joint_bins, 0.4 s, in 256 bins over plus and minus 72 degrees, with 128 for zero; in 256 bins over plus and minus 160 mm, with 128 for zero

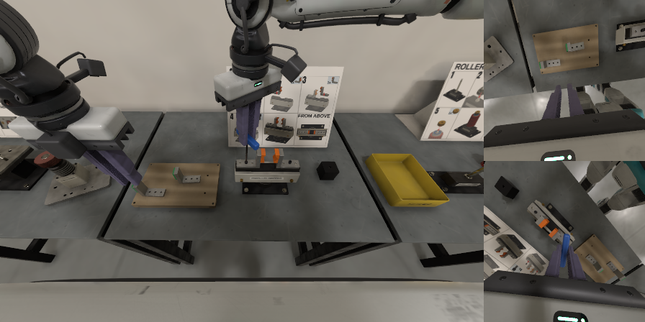R joints 117 12 -106 87 -63 82 33, 451 -14 1068, 1 1 -100, -60 80 0, 15. L joints 99 63 -80 129 -75 102 -113, 334 247 1058, 0 0 -100, -1 -100 0, 16. Torso joints 399. Base. Head 0 52. Camera 145 0 1361, 62 0 -79, 0 -100 0

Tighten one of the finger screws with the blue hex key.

129 127 126 127 131 127 148 26 128 128 128 128 128 128 128 32 128 128 128 128 128 128
